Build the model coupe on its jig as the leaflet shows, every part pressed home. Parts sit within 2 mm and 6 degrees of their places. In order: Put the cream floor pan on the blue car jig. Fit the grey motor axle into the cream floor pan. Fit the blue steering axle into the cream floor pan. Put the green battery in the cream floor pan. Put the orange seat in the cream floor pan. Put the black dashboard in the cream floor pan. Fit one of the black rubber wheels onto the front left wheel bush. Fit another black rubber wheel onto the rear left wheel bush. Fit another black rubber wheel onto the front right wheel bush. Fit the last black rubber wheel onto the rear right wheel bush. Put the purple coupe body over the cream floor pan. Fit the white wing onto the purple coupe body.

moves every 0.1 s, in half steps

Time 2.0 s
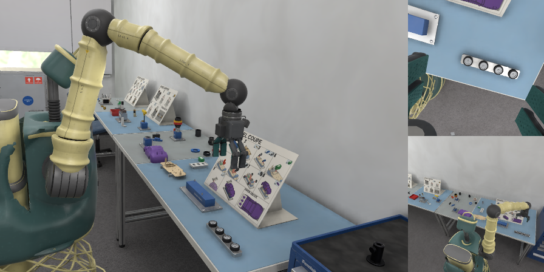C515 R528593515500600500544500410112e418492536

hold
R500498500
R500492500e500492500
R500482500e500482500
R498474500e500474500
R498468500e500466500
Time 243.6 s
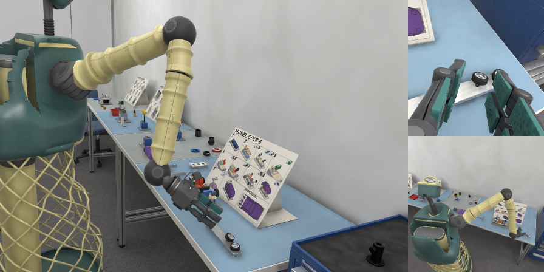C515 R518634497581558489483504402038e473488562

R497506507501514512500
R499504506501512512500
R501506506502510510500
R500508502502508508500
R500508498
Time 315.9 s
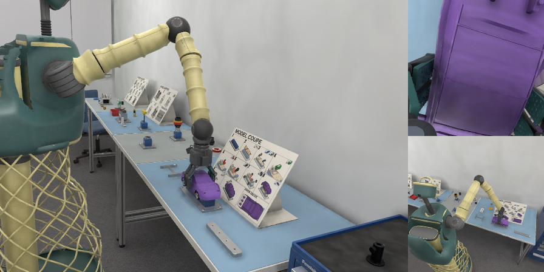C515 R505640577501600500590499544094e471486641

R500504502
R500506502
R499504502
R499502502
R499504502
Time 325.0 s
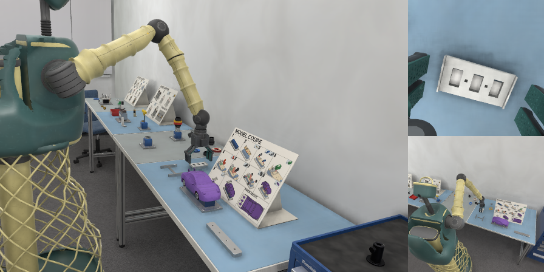C515 R503647667500600501589500546110e443488686

R500522500
R500510500
hold
R498500500
hold
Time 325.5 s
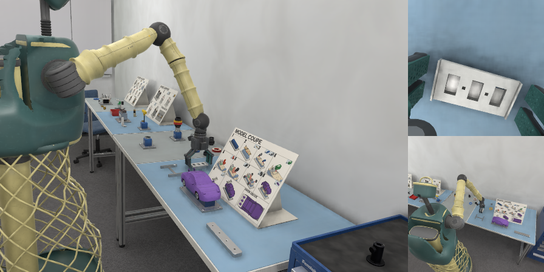C515 R503652667500600501589500546110e444490686

R500500500500500500470
hold
hold
hold
hold
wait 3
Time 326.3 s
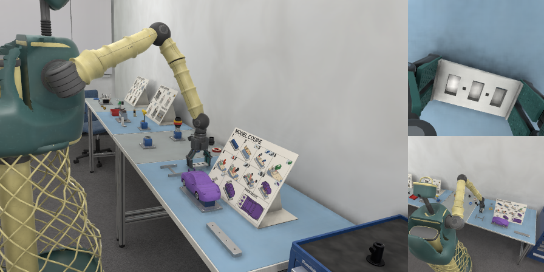C515 R503652667500600501589500546090e444491686

R498478500
R495458497
R495440487e476456493
R496434474
R494440456500502500500
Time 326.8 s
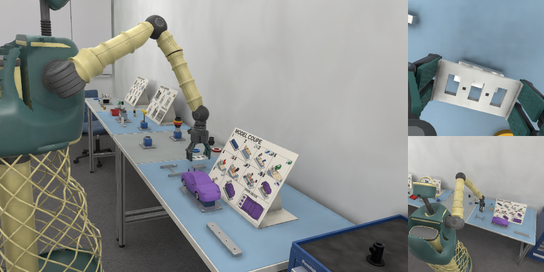C515 R502640664500600501589499546090e439481685

R489452443500504500500
R486460433e506454455
R485464427500502502500
R482472424
R480478425
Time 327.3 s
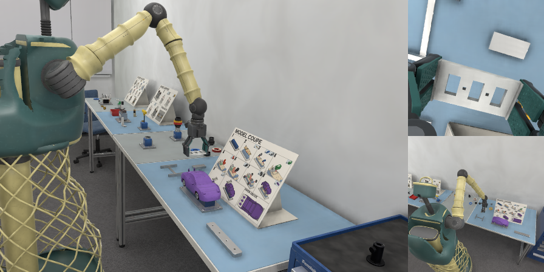C515 R498629645500600502590499544090e441469672

R480482423e518470444
R479482421
R480484416
R482486416e520476436
R487492419
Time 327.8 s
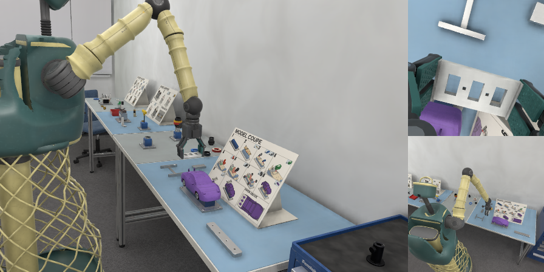C515 R493624623500600502590499544090e446460654

R494498421
R502502428e526498443
R503504436
R505504450
R504502466
